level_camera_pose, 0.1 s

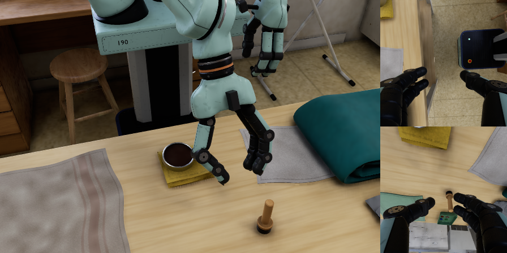R 84 517 458, 22 89 -40, 91 -4 41, 40, tips 0 -30 176, 15 31 178, -15 34 178. L 166 528 844, -18 98 -5, -27 0 96, 71, tips 0 48 177, 15 -46 178, -15 -46 178. Camera 630, 0 67 74, 100 0 0
R521629364522589460591496541040t500500500i500500500m500500500 L542632461482598495473500596071t500500500i500500500m500500500

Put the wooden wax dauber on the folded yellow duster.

R528629358525588459588498547044t500497500i500502501m500498500 L541632461482598495473500596072
